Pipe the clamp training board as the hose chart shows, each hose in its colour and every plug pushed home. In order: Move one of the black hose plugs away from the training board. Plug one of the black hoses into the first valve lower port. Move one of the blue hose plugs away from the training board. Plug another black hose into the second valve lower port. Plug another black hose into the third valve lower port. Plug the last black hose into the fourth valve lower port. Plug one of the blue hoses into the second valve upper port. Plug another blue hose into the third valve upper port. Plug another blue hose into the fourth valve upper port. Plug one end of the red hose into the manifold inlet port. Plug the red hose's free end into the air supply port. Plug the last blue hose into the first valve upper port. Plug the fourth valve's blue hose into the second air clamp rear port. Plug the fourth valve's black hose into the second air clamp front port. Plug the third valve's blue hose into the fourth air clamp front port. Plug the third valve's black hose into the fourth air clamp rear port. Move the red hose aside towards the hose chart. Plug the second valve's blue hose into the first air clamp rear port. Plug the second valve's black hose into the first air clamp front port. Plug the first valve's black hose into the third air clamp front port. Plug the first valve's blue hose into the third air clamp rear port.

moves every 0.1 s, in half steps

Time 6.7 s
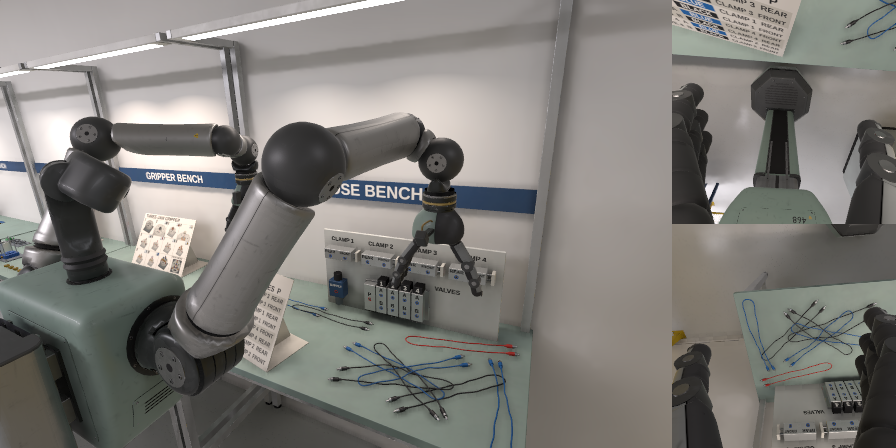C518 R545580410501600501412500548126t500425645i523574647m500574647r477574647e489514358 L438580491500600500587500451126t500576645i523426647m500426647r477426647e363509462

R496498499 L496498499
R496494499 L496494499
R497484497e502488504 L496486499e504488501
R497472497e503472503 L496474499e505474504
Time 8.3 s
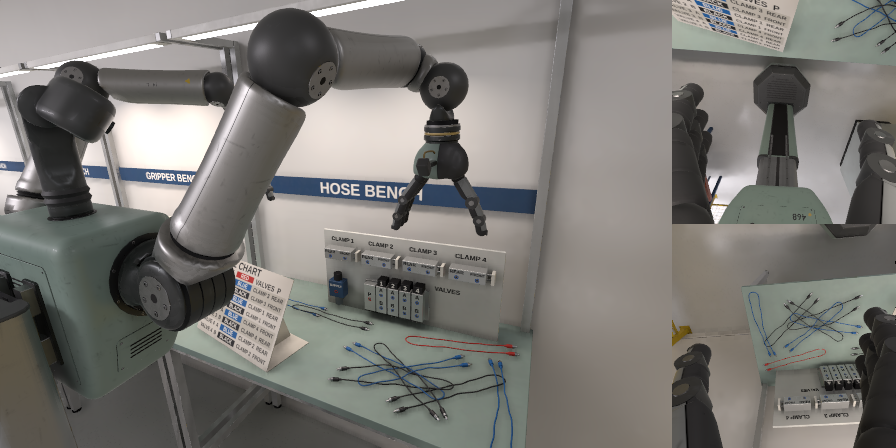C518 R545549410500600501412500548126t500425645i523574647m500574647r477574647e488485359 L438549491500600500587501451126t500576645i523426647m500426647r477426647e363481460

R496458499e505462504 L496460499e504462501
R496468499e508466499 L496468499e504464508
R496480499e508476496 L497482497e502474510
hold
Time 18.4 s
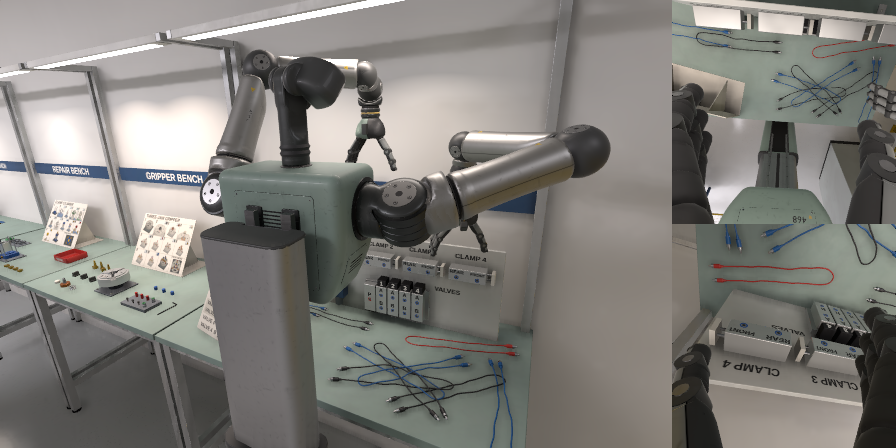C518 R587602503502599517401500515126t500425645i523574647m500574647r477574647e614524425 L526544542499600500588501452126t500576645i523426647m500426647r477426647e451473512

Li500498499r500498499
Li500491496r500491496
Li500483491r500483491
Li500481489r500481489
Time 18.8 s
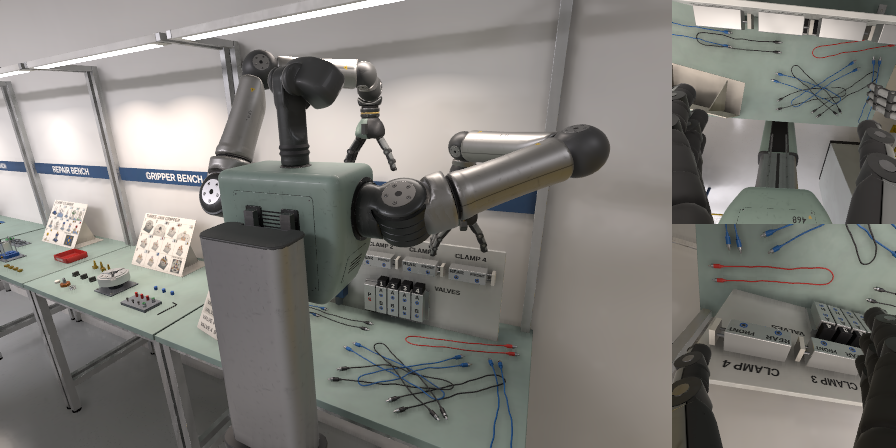C518 R587602503502599517401500515126t500425645i523574647m500574647r477574647e614524425 L526544542499600500588501452126t500576645i523418643m500426647r477418643e451473512

Li500481487r500481487
Li500486490r500486490
Li500492494r500492494
Li500496497r500496497
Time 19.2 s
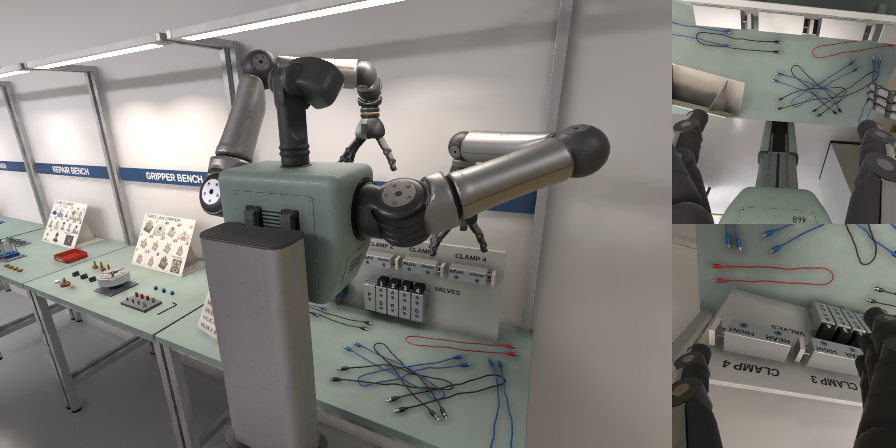C518 R587602503502599517401500515126t500425645i523574647m500574647r477574647e614524425 L526544542499600500588501452126t500576645i523398630m500426647r477398630e451473512

Li500499499
Ri500502499r500502499
Ri500510496r500510496
Ri500517491r500517491
Ri500515492r500515492
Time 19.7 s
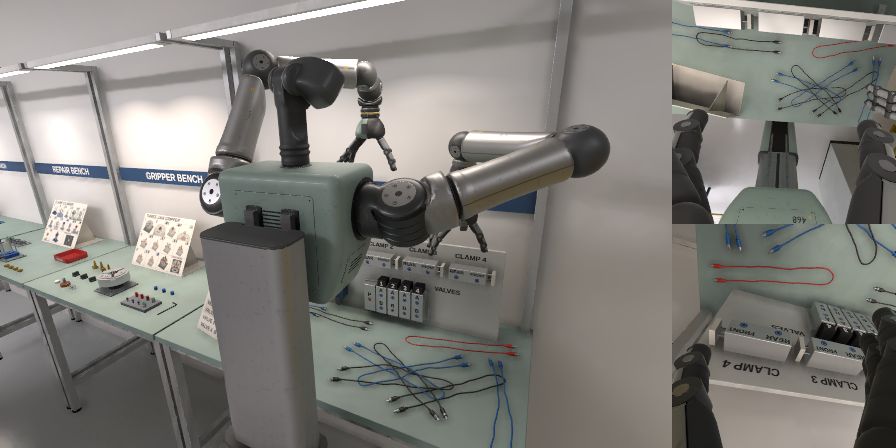C518 R587602503502599517401500515126t500425645i523582643m500574647r477582643e614524425 L526544542499600500588501452126t500576645i523397629m500426647r477397629e451473512

Ri500516490r500516490
Ri500515489r500515489
hold
hold
Ri500504497r500504497
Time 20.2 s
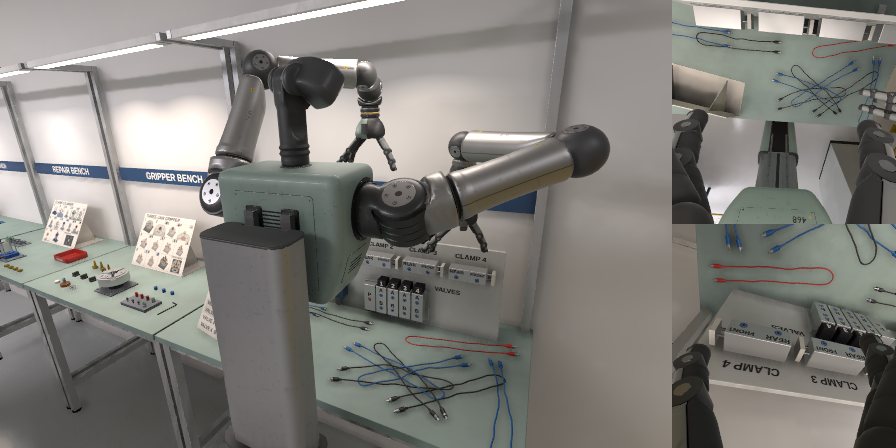C518 R587602503502599517401500515126t500424645i523600632m500574647r477600632e614524425 L526544542499600500588501452126t500576645i523397629m500426647r477397629e451473512

E508506
Ri500502498r500502498 E531521
E559539
E578552
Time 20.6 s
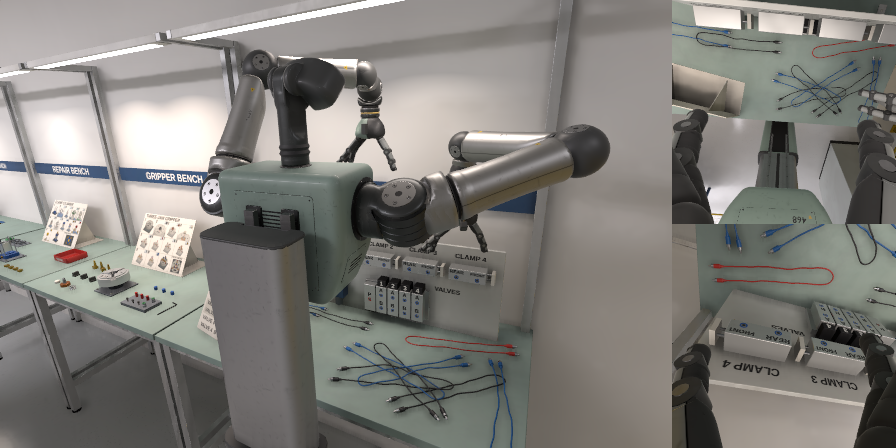C518 R587602503502599517401500515126t500424645i523603629m500574647r477603629e614524425 L526544542499600500588501452126t500576645i523397629m500426647r477397629e451473512

E576550
E552535
hold
hold
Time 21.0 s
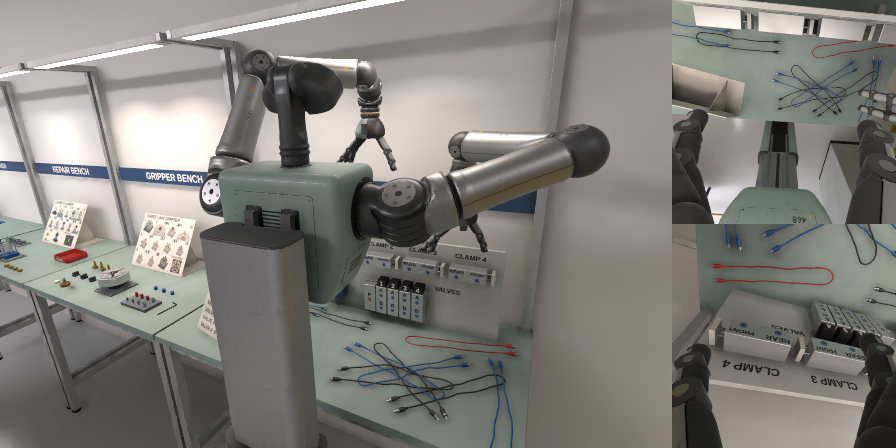C518 R587602503502599517401500515126t500424645i523603629m500574647r477603629e614524425 L526544542499600500588501452126t500576645i523397629m500426647r477397629e451473512

hold
hold
hold
hold
R499506489t500501500m500499500e499498494 L494510497500496500500t500499500m500502500
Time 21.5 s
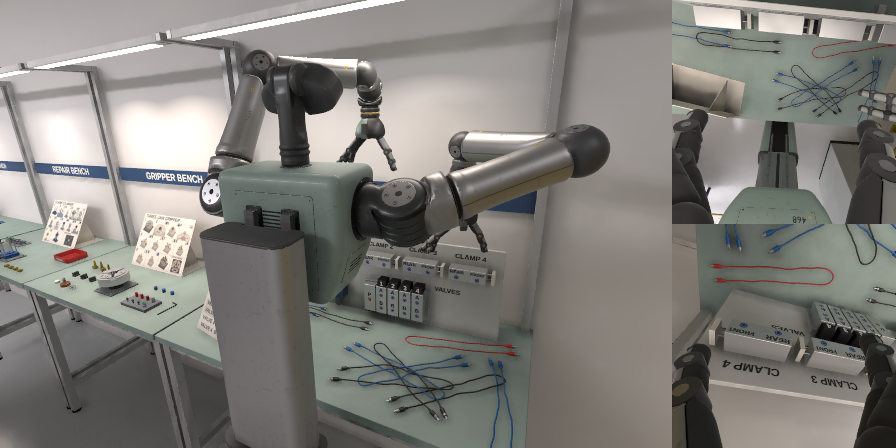C518 R587602503502599517401500515126t500425645i523603629m500574647r477603629e614524425 L526544542499600500588501452126t500576645i523397629m500426647r477397629e451473512

R501514477500498500500t500505500m500495500e500498479 L493524495498492501500t500495500m500505500
R501522465t500508500m500492500e503510469 L492536493498486501500t500492500m500508500
R504530457500496500500t500510500m500490500 L491548491497480499500t500490500m500509500
R507540442498496501500t500510500m500490500 L487566489496474500500t500490500m500510500
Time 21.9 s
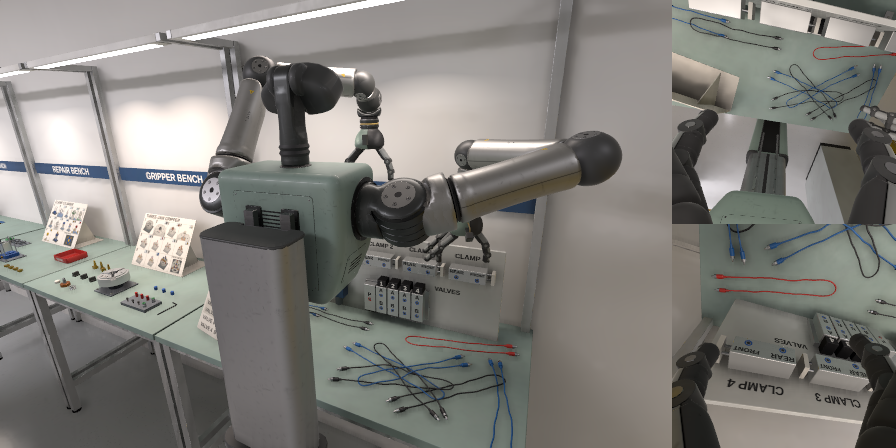C518 R588608495501599517401499512112t500434645i523603629m500564647r477603629e615527418 L525554541499600498593500463113t500566645i523397629m500436647r477397629e450475518

R509550429498496501500t500509500m500490500 L486580487496470500500t500491500m500511500
R512554425498496501500t500507499m500490499 L485584485496468500500t500493500m500511500
R514556426498498501500t500506499m500489499 L485584485496468500500t500494500m500511500
R517556427496500502500t500506500m500489500 L485584485497468499500t500494499m500511500
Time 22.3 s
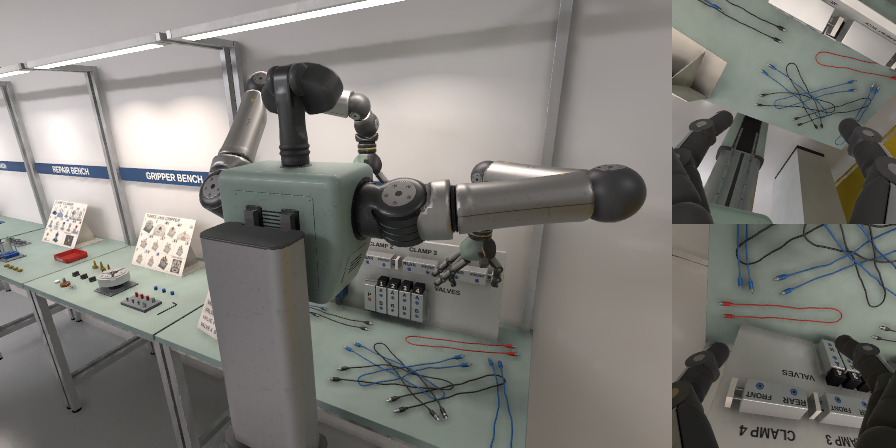C518 R591619481500599516401498510093t500441645i523603629m500552646r477603629e615539402 L523570538499600495599500484094t500559646i523397629m500448647r477397629e447484532

R520554428496502502500t500507500m500489497 L485586485496468497500t500493499m500511496
R521548425496504500500t500508500m500489492 L482586484495468498500t500492499m500511491
R518544420495504498500t500509500m500489488 L481586485496468500500t500492500m500511488e501546543
R517538418496504497500t500509498m500490487e460542422 L480586484496468500500t500491498m500510488e502546538
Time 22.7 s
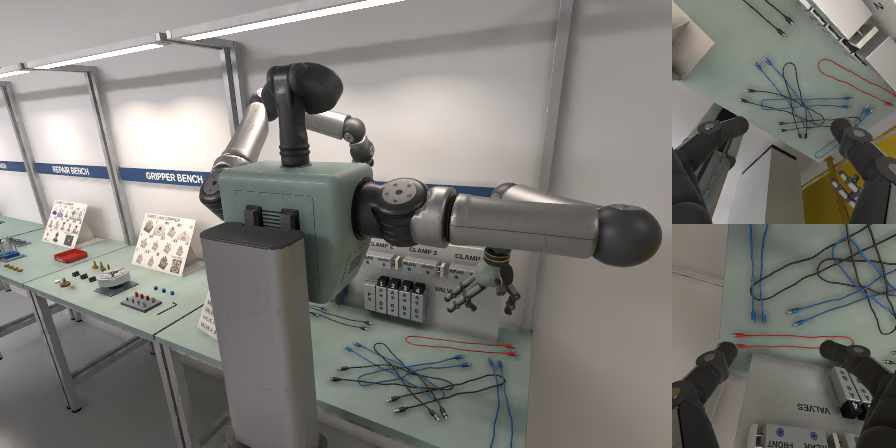C518 R597632462500599513401498513068t500450645i523603629m500536637r477603629e610552385 L520592535502600492599499512068t500550645i523397629m500465637r477397629e446494543

R517532414496504497500t500509495m500490492e454526420 L481584481497470499500t500491495m500510492
R515528410495502498500t500509492m500490496e450508420 L479584482497470499500t500491492m500510496
R515526414t500509489m500490499e447492428 L477584483495468498500t500491489m500510499
R513524423497502499500t500509487m500490499e450480438 L477588483495468498500t500490488m500510499
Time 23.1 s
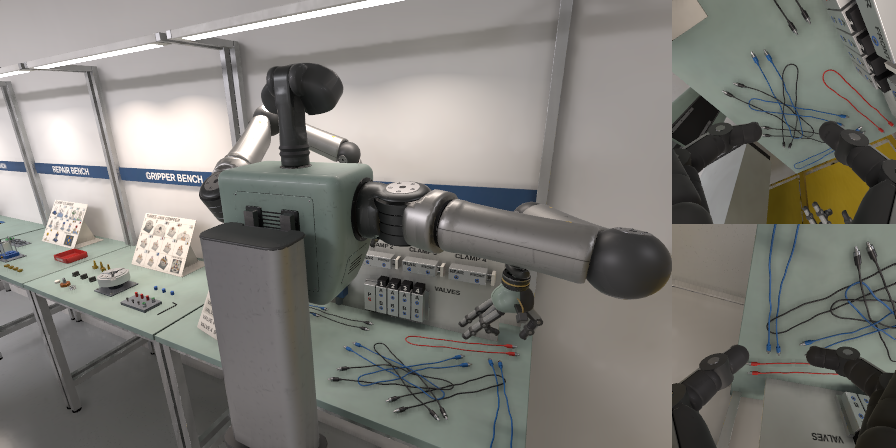C518 R600638445500599511401499514047t500461638i523603629m500525631r477603629e598555367 L517609531504599489595500532047t500539638i523397629m500475631r477397629e446506551

R511518437497502499500t500510491m500489500e464472458 L477586483497470499500t500490491m500510499
R508514452t500508495m500495500e473476471 L476586486497470499500t500492495m500505500
R504510466499500498500t500507499m500495500e480478484 L480586488496468500500t500493499m500505500
R501504481t500506501m500496500 L481588494496468500500t500494500m500504500
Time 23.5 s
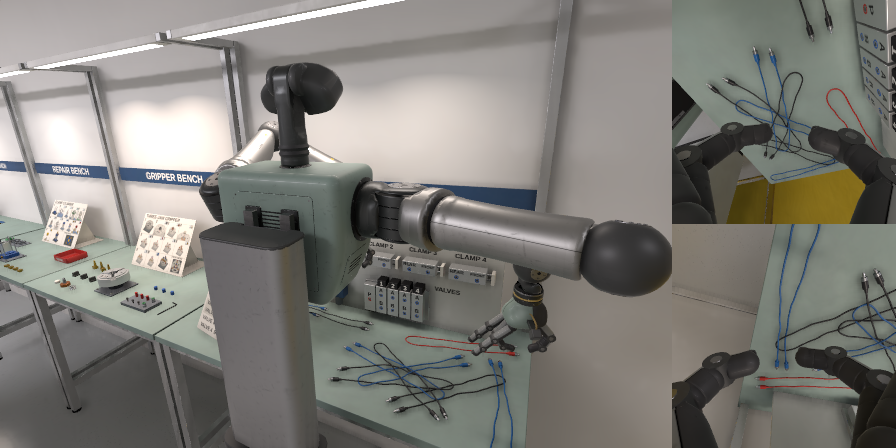C518 R603642433501600509401500515026t500472628i523603629m500516631r477603629e590549359 L512631528507599487582501557026t500528629i523397629m500484631r477397629e447519558

Rt500507501 L484586500496468497500t500493501
Rt500509500 L488584507496468497500t500491500
Rt500506500 L491584512496468497500t500495500
Rt500505500 L493584517495468496500t500495500e493566513
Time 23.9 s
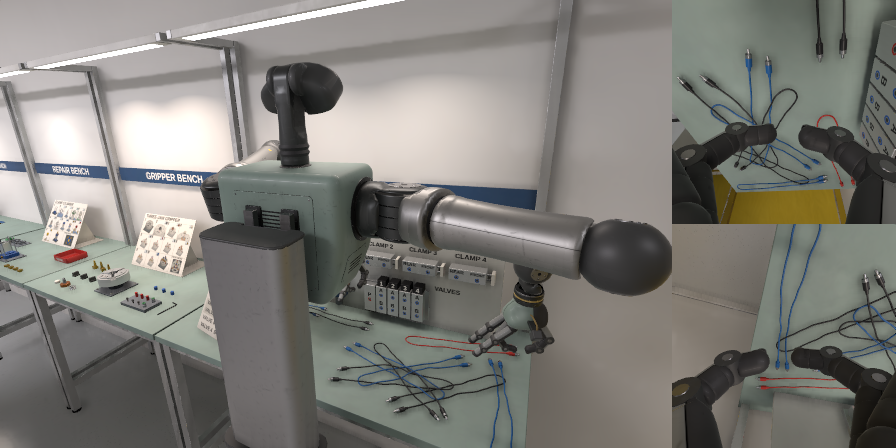C518 R603642433501600509401500515016t500480629i523603629m500513631r477603629e590549358 L511650530512598486566503575016t500521629i523397629m500487630r477397629e446535562

Rt500504500 L496584522495468496500t500496500
Rt500505500 L500580530495468496500t500495499e482578510
Rt500502498i500499501m500497498r500499501 L501580531496470497500t500499499i500501501m500503499r500501501e476588506
Rt500501499i500501500m500500499r500501500 L502582533498470496500t500497498i500505504m500507497r500503503e480582502
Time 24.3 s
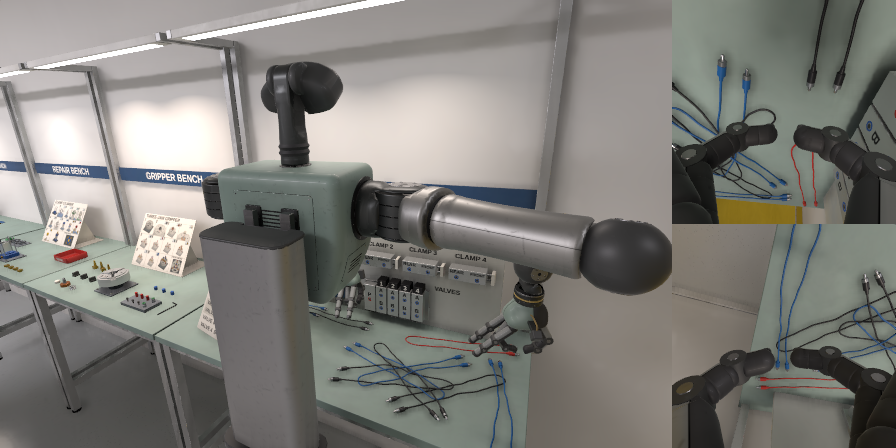C518 R603642433501600509401500515011t500483629i523602629m500512630r477602629e590549358 L512668537517597486546505588012t500517629i523398629m500488630r477397629e442551564

Rt500502499m500501500 L503582535497470495500t500501500i500499500m500499500r500501500e487566498
L503572530497474495500t500498500i500499499r500499499
L503560523498478496500m500496502r500498498
L500548513499486498500
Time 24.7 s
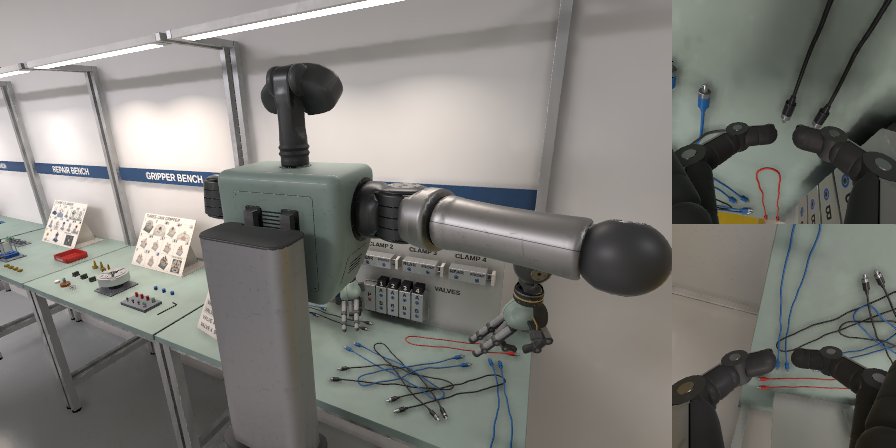C518 R603642433501600509401500515011t500485629i523602630m500513630r477602630e590549358 L514683543522597487529506595011t500516629i523398629m500487630r477397629e441565563

L498534505t500499500
L498518501
hold
L497498499
hold
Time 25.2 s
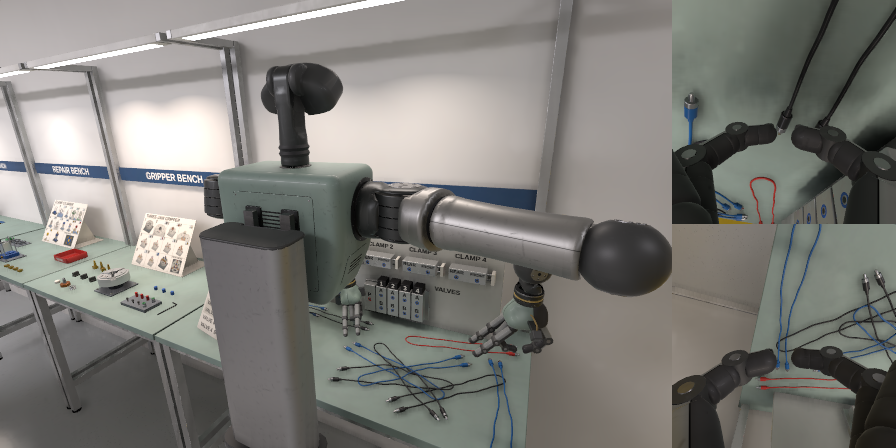C518 R603642433501600509401500515011t500485629i523602630m500513630r477602630e590549358 L514687543523597487528506596011t500515629i523398629m500487631r477397629e441568563

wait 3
L495496498
hold
L497498499
hold
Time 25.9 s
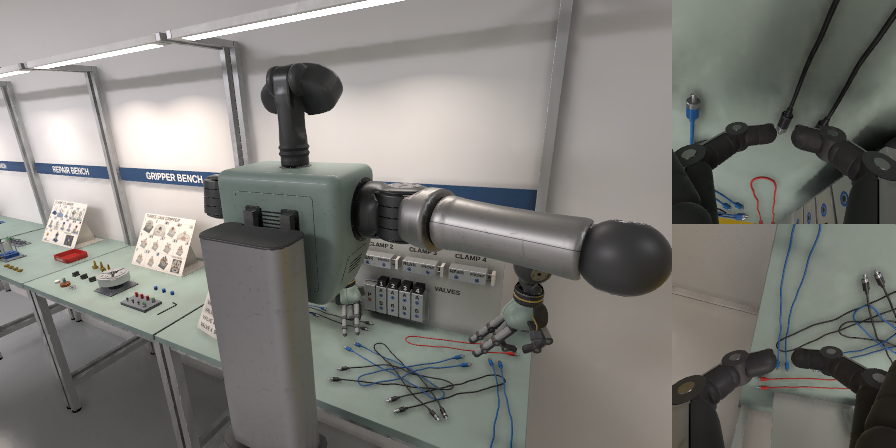C518 R603642433501600509401500515011t500485629i523602630m500513630r477602630e590549358 L513687543523597488528506596011t500515629i523398629m500487631r477397629e441568563

hold
L504508498502492499500
L510518497502486499500
L511528499500486500500
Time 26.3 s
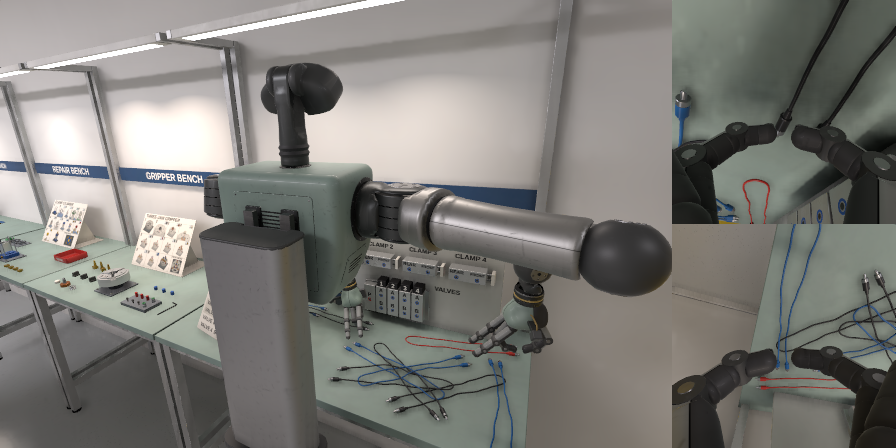C518 R603642433501600509401500515011t500485629i523602630m500513630r477602630e590549358 L515690543524597490522505597011t500515629i523398629m500487631r477397629e442570562

L508532498500490500500
L504528498500494500500
L499520498
L497514499
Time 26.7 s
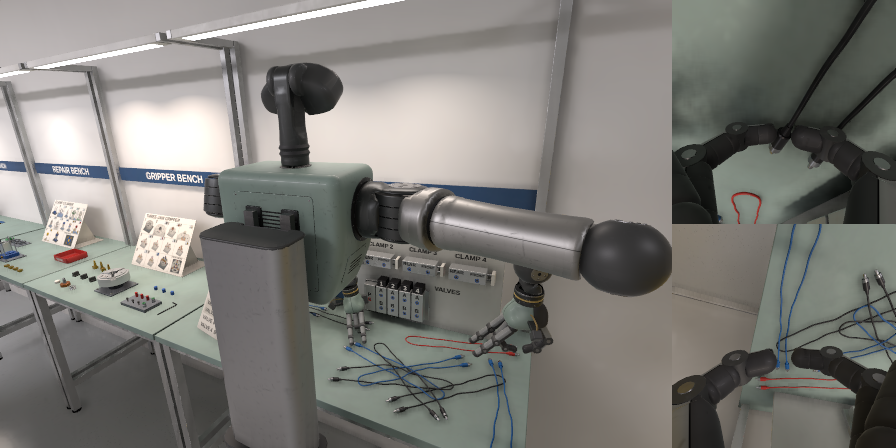C518 R603642433501600509401500515011t500485629i523602630m500513630r477602630e590549358 L516695543524597490518506598011t500515629i523398629m500487631r477397629e444575560

L497512499
hold
L496510497t500498502m500504501
Lt500497502
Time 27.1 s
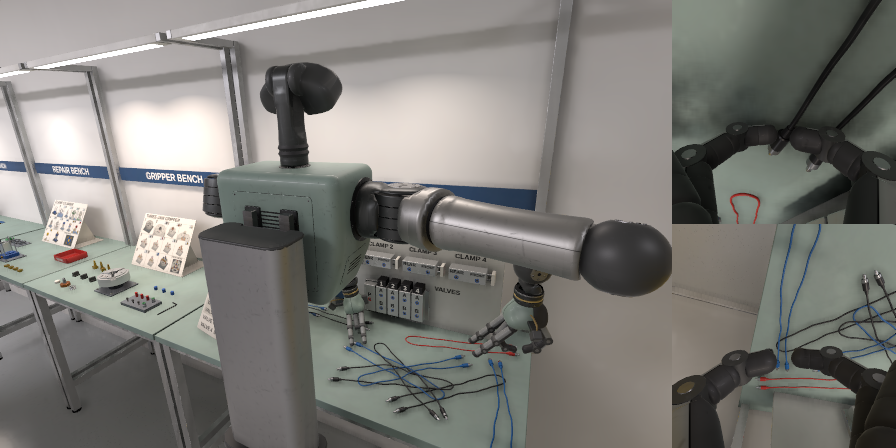C518 R603642433501600509401500515011t500485629i523602630m500513630r477602630e590549358 L517695544524597491518505598009t500514627i523398629m500487630r477397629e444576560

Lt500500502m500499501
Lt500498500i500502502m500506497r500502502
Lt500493497i500506505m500514492r500506505
Lt500490495m500519489
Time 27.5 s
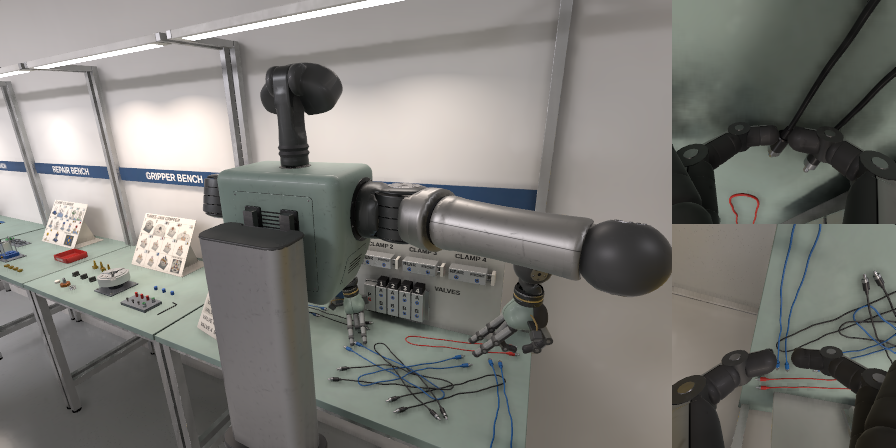C518 R603642433501600509401500515011t500485629i523602630m500513630r477602630e590549358 L517696544524597491518505598006t500512627i523399630m500489629r477401632e444576560

Li500506505r500506505
Li500506505r500506505
Lt500490495r500506505
Li500506505m500517489r500507505
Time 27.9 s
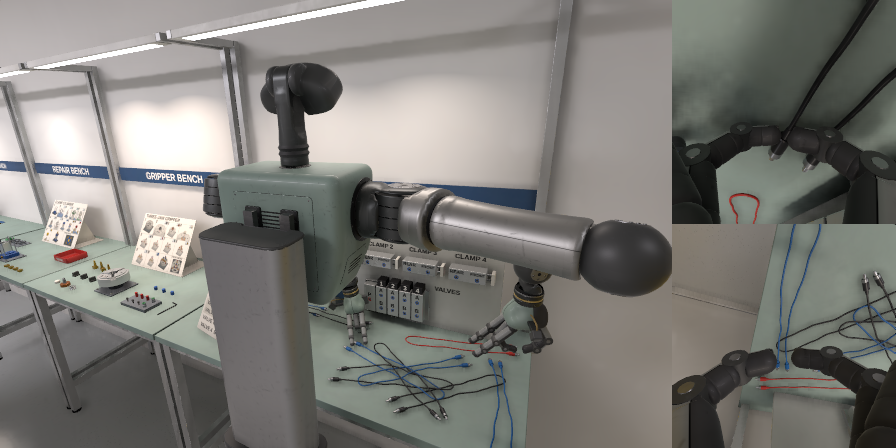C518 R603642433501600509401500515011t500485629i523602630m500513630r477602630e590549358 L517696544524597491518505598005t500512627i523399631m500490629r477407637e444576560

hold
hold
Lr500503502
hold
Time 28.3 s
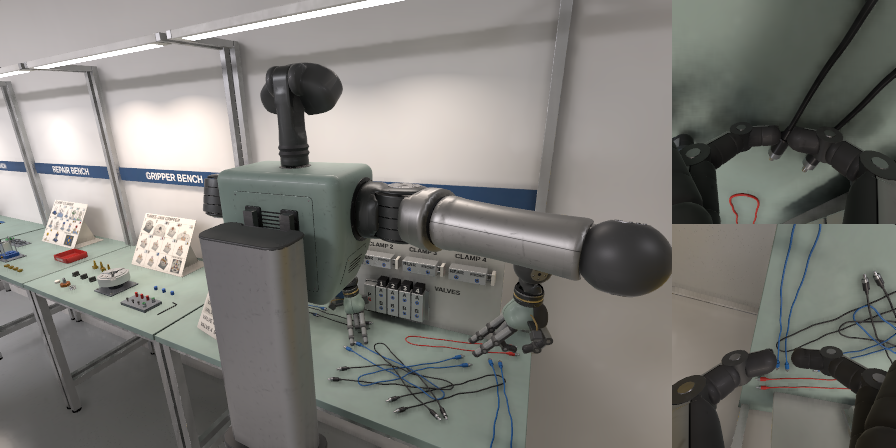C518 R603642433501600509401500515011t500485629i523602630m500513630r477602630e590549358 L517696544524597490518505598005t500512627i523399631m500490629r477412640e444576560

hold
hold
hold
hold
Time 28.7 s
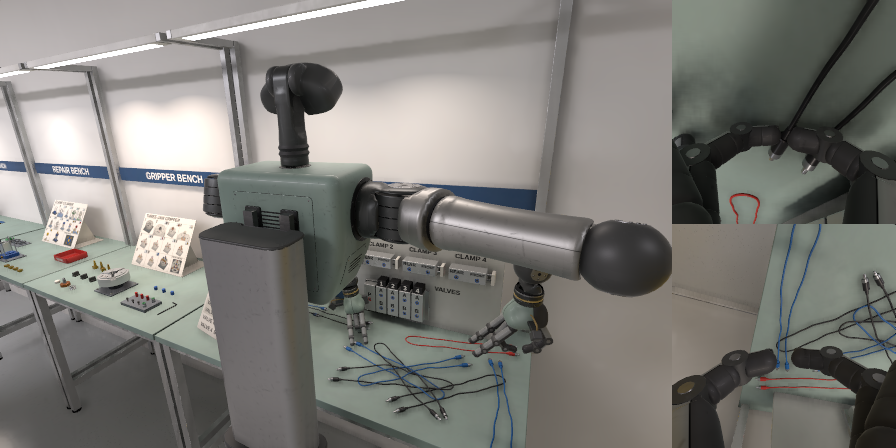C518 R603642433501600509401500515011t500485629i523602630m500513630r477602630e590549358 L517696544524597490518505598005t500512627i523400631m500490629r477412641e444576560

hold
hold
hold
hold
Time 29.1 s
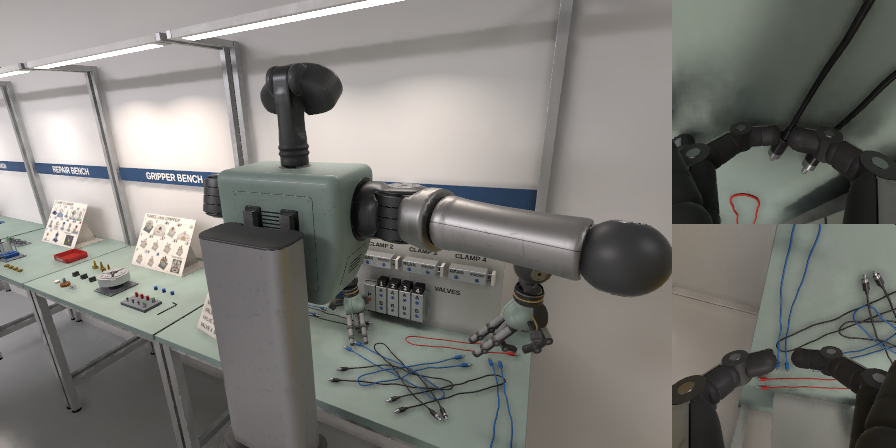C518 R603642433501600509401500515011t500485629i523602630m500513630r477602630e590549358 L517696544524597490518506598005t500512627i523400631m500490629r477412641e444576560

hold
hold
hold
hold
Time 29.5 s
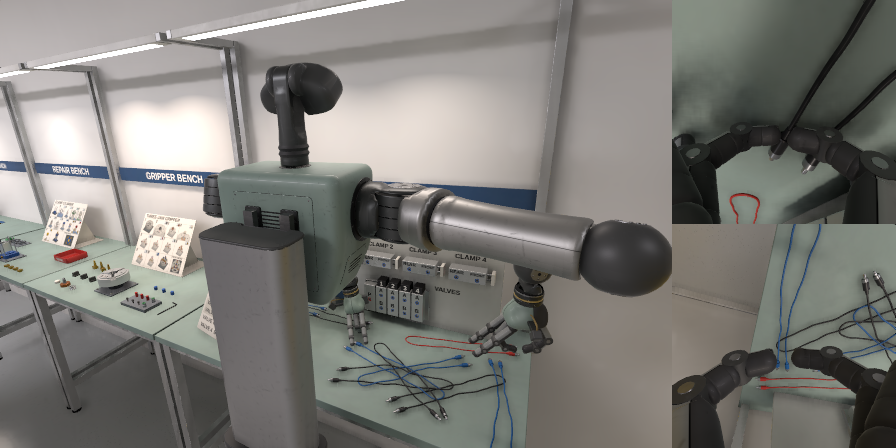C518 R603642433501600509401500515011t500485629i523602630m500513630r477602630e590549358 L517696544524597490518506598005t500512627i523400631m500490629r477412641e444576560

hold
hold
hold
hold
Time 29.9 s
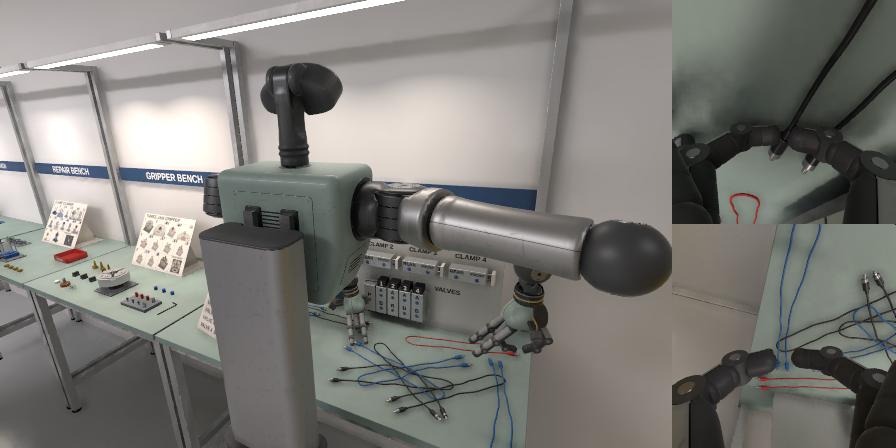C518 R603642433501600509401500515011t500485629i523602630m500513630r477602630e590549358 L517696544524597490518506598005t500512627i523400631m500490629r477412641e444576560

hold
hold
hold
hold
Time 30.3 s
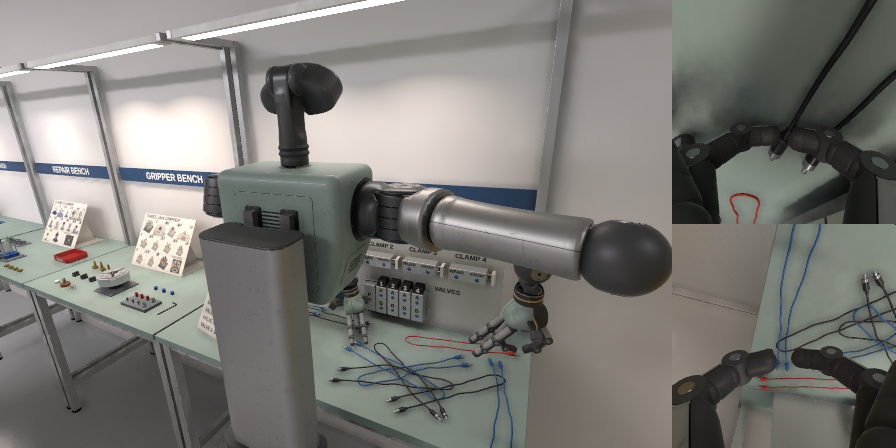C518 R603642433501600509401500515011t500485629i523602630m500513630r477602630e590549358 L517696544524597490518506598005t500512627i523400631m500490629r477412641e444576560

hold
hold
hold
hold
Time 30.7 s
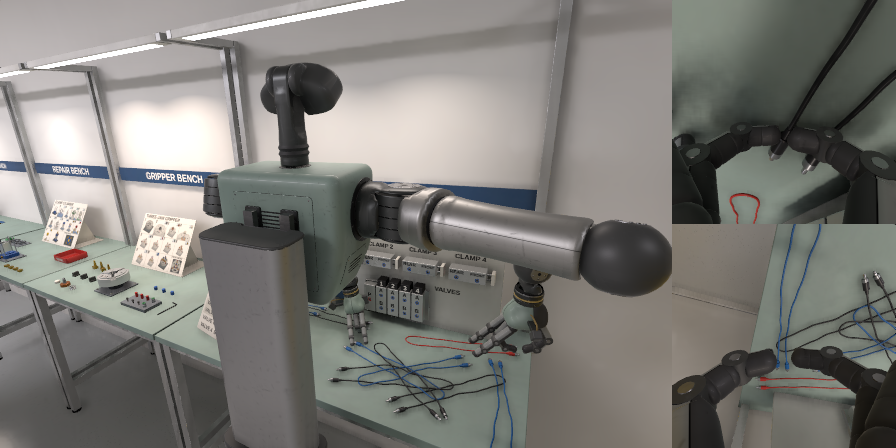C518 R603642433501600509401500515011t500485629i523602630m500513630r477602630e590549358 L517696544524597490518506598005t500512627i523400631m500490629r477412641e444576560

hold
hold
hold
hold
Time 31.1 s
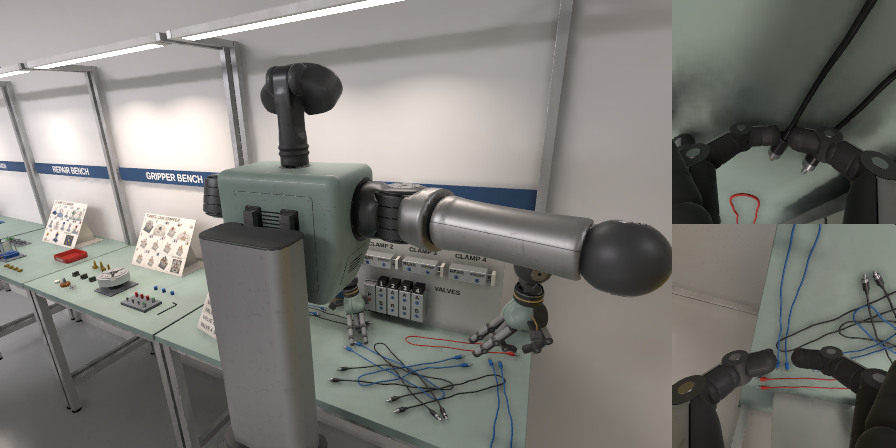C518 R603642433501600509401500515011t500485629i523602630m500513630r477602630e590549358 L517696544524597490518506598005t500512627i523400631m500490629r477412641e444576560

hold
L493496492
L491482487
L489464483t500489495i500506505m500518489e487474509
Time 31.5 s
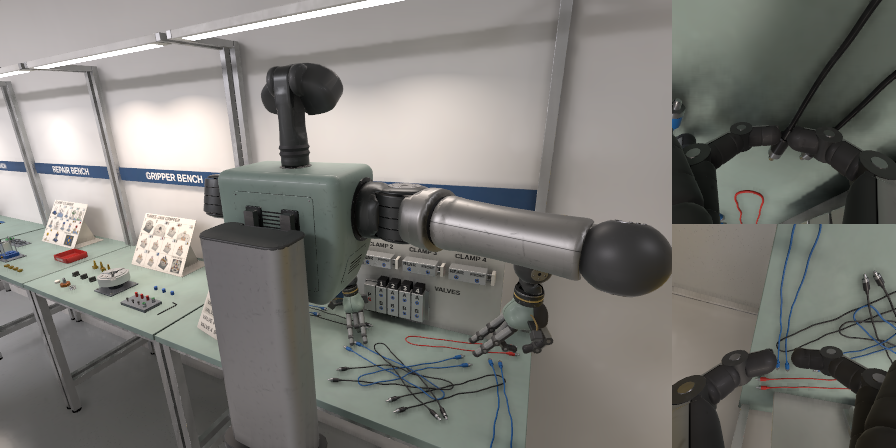C518 R603642433501600509401500515011t500485629i523602630m500513630r477602630e590549358 L516693542524597490518506598004t500512627i523404635m500490629r477413641e443575560

L486446478t500491496i500507505m500516491e484462513
L482428471t500494498i500507505m500511495e476454515
L478416464500504500500t500495498i500506504m500509496e472448515
L470420457500516500500t500494497i500505503m500510495e477448512
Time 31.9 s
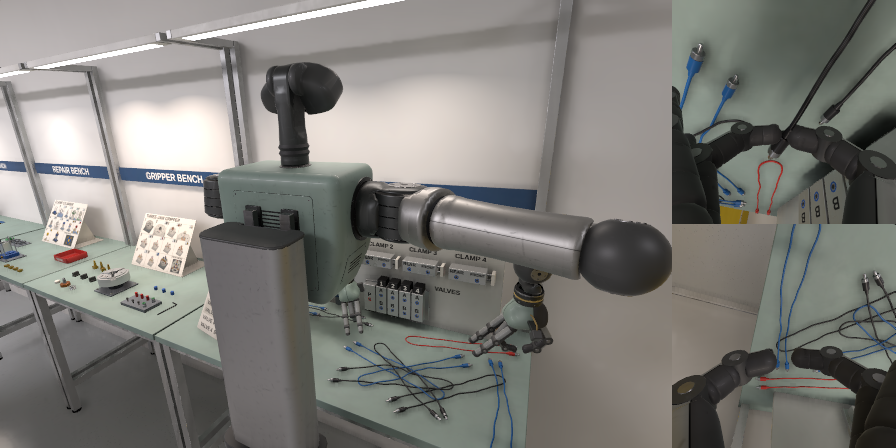C518 R603642433501600509401500515011t500485629i523602630m500513630r477602630e590549358 L512677535524597490521505598004t500512628i523412640m500490630r477413641e438565564

L463436452500524500500t500493496m500512493e484452509
L463458452501530502500t500491495m500514491e491468505
L463478457499534503500t500490494i500503501m500516490e496482502
L464492458499536503500t500491495i500503501m500514491
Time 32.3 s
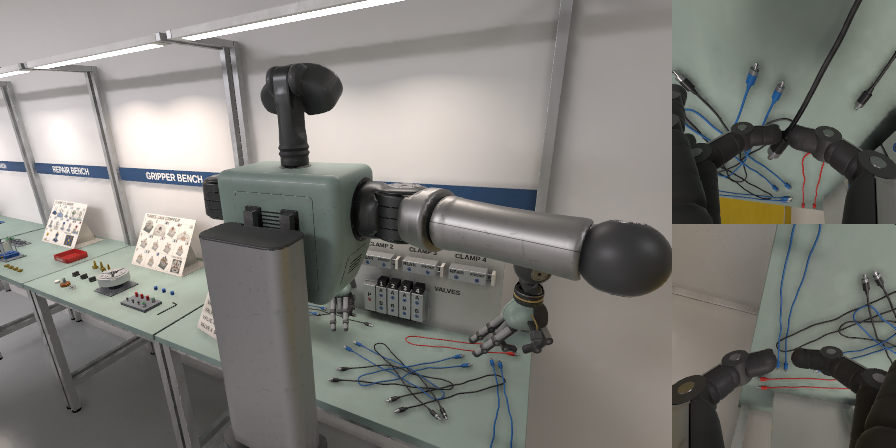C518 R603642433501600509401500515011t500485629i523602630m500513630r477602630e590549358 L503669525520597485543505590004t500512628i523416642m500491630r477413641e435557565

L463498461501536502500t500494497i500504502m500509495
L464502463501536502500i500505502
L464504463501536502500e504508498
L466506462501536502500e493522499
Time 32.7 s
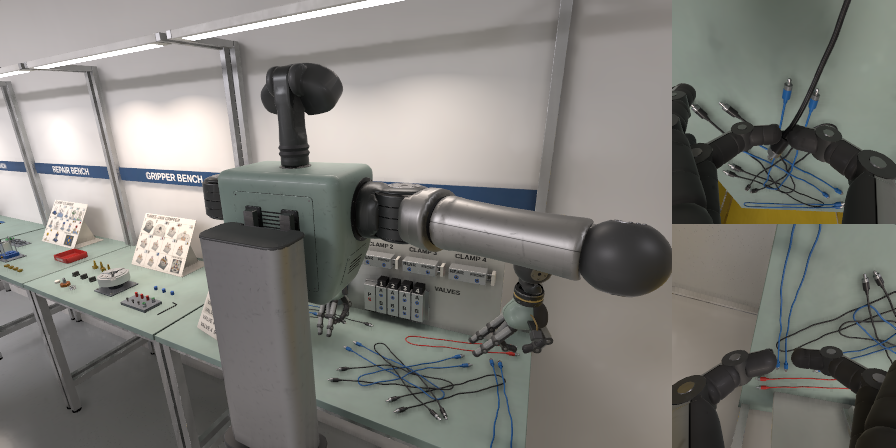C518 R603642433501600509401500515011t500485629i523602630m500513630r477602630e590549358 L496670517514597482566504575004t500512629i523421645m500490630r477413641e436557565

L467506461501536502500i500502501m500510494e500516500
L466506462503534501500t500492496m500512493
L466504459502534499500t500493497m500511494
L471500459500536500500t500494497m500509495
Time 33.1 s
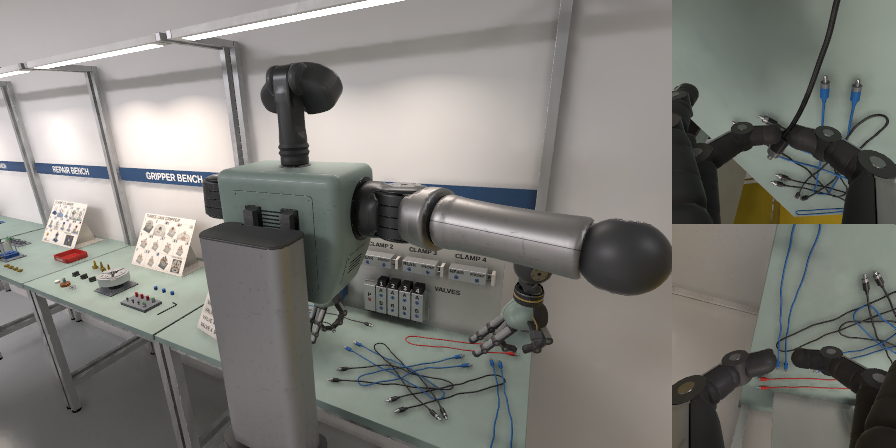C518 R603642433501600509401500515011t500485629i523602630m500513630r477602630e590549358 L490671509509598480582504557004t500512629i523423645m500490631r477413641e437560565

L475496461500536500500
L476496465500536500500e512512498
L479496466497534499500e504518498
L479494466497536499500e511514496
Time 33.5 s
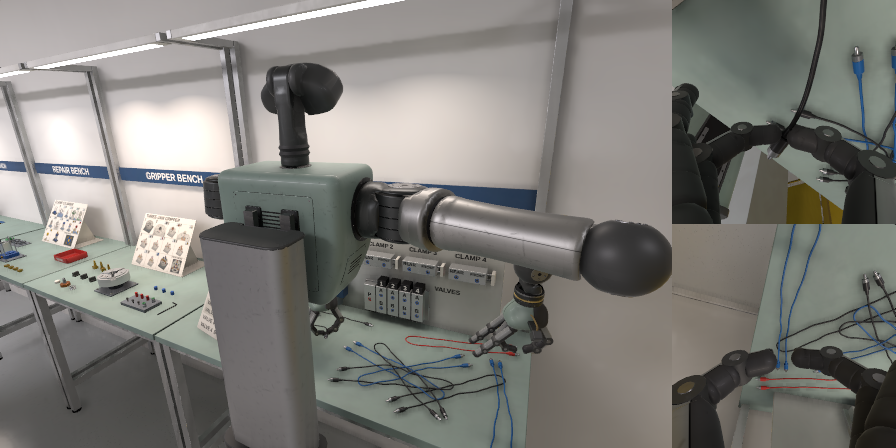C518 R603642433501600509401500515011t500485629i523602630m500513630r477602630e590549358 L484670500503597478595504529004t500512629i523423645m500490631r477413641e439562564

L482492467498536501500e527506495
L483494468496534502500e531500494
L483496468496534502500e533500494
L483500468497536499500e535500493
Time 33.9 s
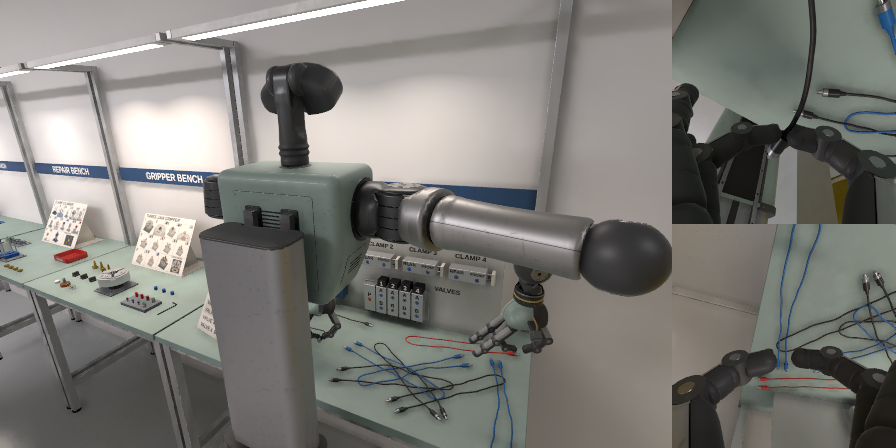C518 R603642433501600509401500515011t500485629i523602630m500513630r477602630e590549358 L481670493496597476600505502004t500512629i523423645m500490631r477413641e446563563

L483504468497536499500e534508491
L483516468498534501500e540520485
L483532468498532501500e541528483
L485558476498526501500e519558481
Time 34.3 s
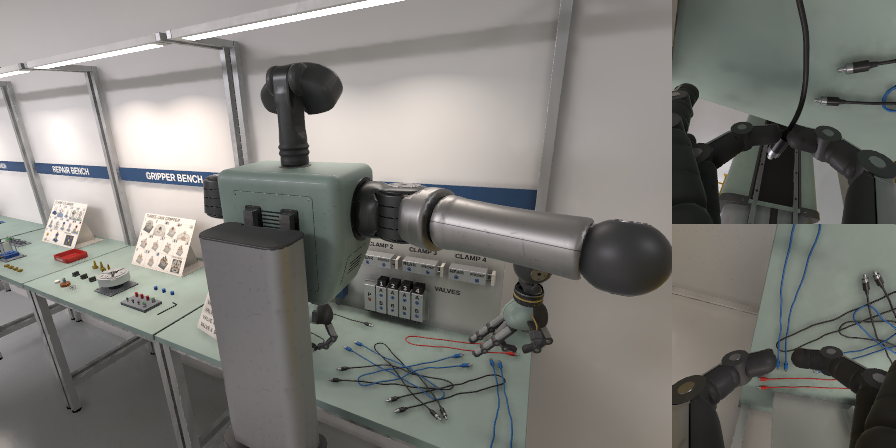C518 R603642433501600509401500515011t500485629i523602630m500513630r477602630e590549358 L477675487489597476597505477004t500512629i523423645m500490631r477413641e454567560

L489578483498518501500e495584478
L491580491500510500500m500511494e474590478
L492570498t500492496m500513493e473570480
L495556498t500491495m500514491
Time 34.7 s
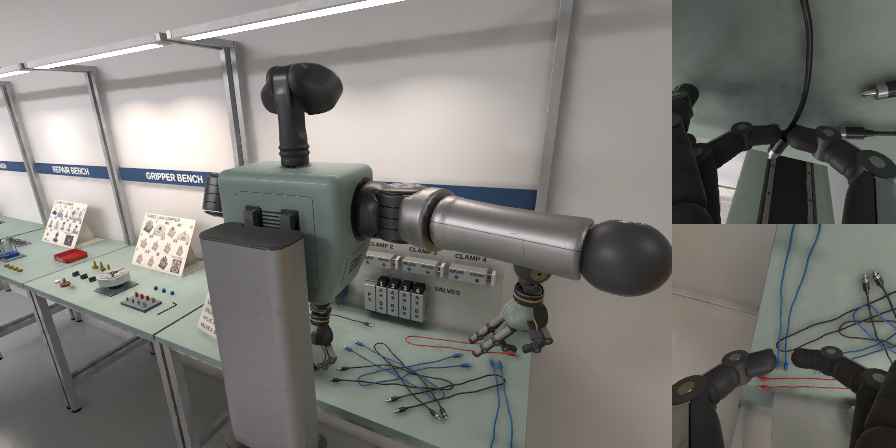C518 R603642433501600509401500515011t500485629i523602630m500513630r477602630e590549358 L476690485487596477595505471004t500512629i523423645m500490631r477413641e450584555

L497540499t500491494i500499500m500515490r500499499
L497522499t500494496i500495498m500511493r500496497
Lt500499498i500492495m500503497r500492494
Lt500503500i500484489m500497500r500489492
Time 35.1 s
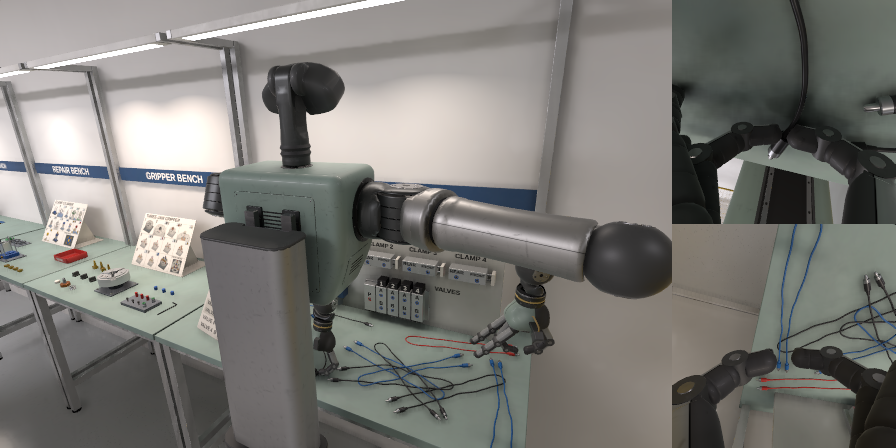C518 R604642432501600509401500515011t500485629i523602630m500513630r477602630e590549358 L477695485485597479595508471005t500512629i523412639m500490630r477408638e452587553

L489508504t500504500i500485489m500496500r500489491
Li500488491m500496500r500491493
L497496499t500503501i500493494
L499484498i500497498m500499500
